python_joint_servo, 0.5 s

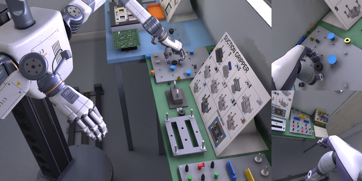R joints 89 63 -55 123 77 -99 54, 478 -262 1129, 0 0 -100, 100 0 0, 96, tips 15 -12 123, 21 106 124, 4 106 125, -13 107 122, -28 104 102. L joints 53 94 -75 117 48 -46 65, 448 476 850, 0 -3 -100, -94 -35 1, 40, tips 15 -19 124, 24 -74 125, 6 -74 125, -10 -40 65, -21 -39 59. Torso joints 655. Base. Camera 934 -709 1754, -40 65 -64, 89 45 -10
right.servo_j([1.553, 1.101, -0.954, 2.146, 1.336, -1.730, 0.936])
right.gripper.move(0.096)
right.move_thumb(0.015, -0.012, 0.123)
right.move_index(0.021, 0.106, 0.124)
right.move_middle(0.004, 0.106, 0.125)
right.move_ring(-0.013, 0.107, 0.122)
right.move_little(-0.028, 0.104, 0.102)
left.servo_j([0.918, 1.649, -1.312, 2.046, 0.831, -0.802, 1.131])
left.gripper.move(0.040)
left.move_thumb(0.015, -0.019, 0.124)
left.move_index(0.024, -0.074, 0.125)
left.move_middle(0.006, -0.074, 0.125)
left.move_ring(-0.010, -0.040, 0.065)
left.move_little(-0.021, -0.039, 0.059)
torso.move(0.655)
base.move(0.000, 0.000, 0.000)

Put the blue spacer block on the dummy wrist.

right.servo_j([1.553, 1.099, -0.954, 2.144, 1.335, -1.731, 0.936])
left.servo_j([0.948, 1.646, -1.218, 1.914, 1.125, -0.723, 0.609])
left.gripper.move(0.055)
left.move_thumb(0.015, -0.011, 0.124)
left.move_index(0.024, -0.083, 0.125)
left.move_middle(0.006, -0.083, 0.126)
left.move_ring(-0.010, -0.040, 0.066)
